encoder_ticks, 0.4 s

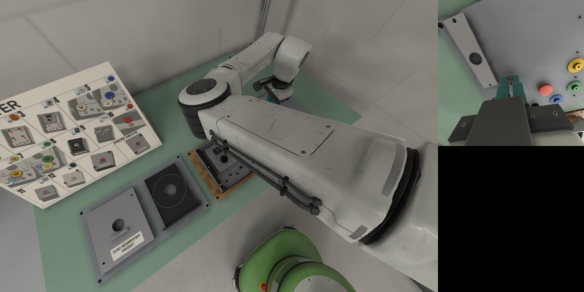R joints -17 68 96 89 -68 -84 24, 728 -257 29, 0 0 -100, -99 14 0, 12. Torso joints 512. Base. Head -34 64. Camera 493 160 544, 36 -25 -90, -57 -82 0
1854,2818,3138,3058,1277,1090,2321,12,512,0,0,2048,1656,2777

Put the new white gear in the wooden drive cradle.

1795,2845,3123,3153,1255,1043,2293,8,512,0,0,2048,1656,2777
